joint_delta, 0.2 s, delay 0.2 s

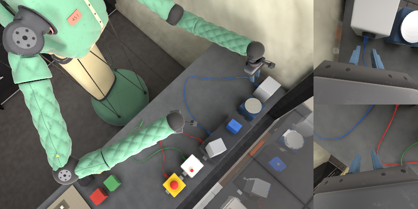R joints 47 46 -66 107 70 -79 21, 691 -173 114, -4 24 -97, 53 -82 -23, 31. L joints 36 15 -20 75 26 -85 -5, 965 236 102, 33 -12 -94, -33 -94 0, 32. Torso joints 900. Base. Camera 825 -440 1336, -22 24 -95, 89 44 -9

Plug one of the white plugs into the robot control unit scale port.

R484573463540446492373500 L500500500499500501500500 B500500500
